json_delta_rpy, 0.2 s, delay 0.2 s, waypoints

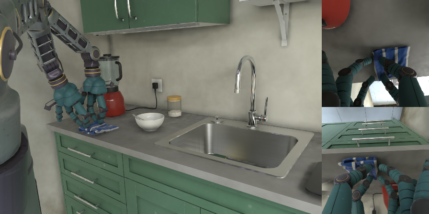R 673 497 953, 40 -1 -92, 4 100 1, 24, tips 0 -28 232, 37 164 207, 0 25 235, -37 164 206. L 769 495 954, 1 0 -100, -14 -99 -1, 24, tips 0 28 232, 37 -164 207, 0 -25 234, -37 -164 207. Camera -82 -665 1332, 75 62 -23, 63 -78 -4

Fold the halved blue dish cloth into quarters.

{"right": {"position": {"x": -6.1, "y": 1.2, "z": 35.4}, "rotation": {"roll": 0.1, "pitch": 0.6, "yaw": -0.4}, "thumb": {"thumb_x": 0.0, "thumb_y": -0.7, "thumb_z": 0.0}, "index": {"index_x": 0.0, "index_y": 0.1, "index_z": -0.1}, "middle": {"middle_x": 0.0, "middle_y": 0.8, "middle_z": 0.3}, "ring": {"ring_x": 0.0, "ring_y": 0.0, "ring_z": 0.2}}, "left": {"position": {"x": -0.9, "y": 2.4, "z": 33.0}, "rotation": {"roll": 0.4, "pitch": 0.2, "yaw": 0.2}, "thumb": {"thumb_x": 0.0, "thumb_y": 0.2, "thumb_z": -0.7}, "index": {"index_x": 0.0, "index_y": 0.1, "index_z": 0.1}, "middle": {"middle_x": 0.0, "middle_y": -0.5, "middle_z": 0.2}, "ring": {"ring_x": 0.0, "ring_y": -0.4, "ring_z": -0.4}}}
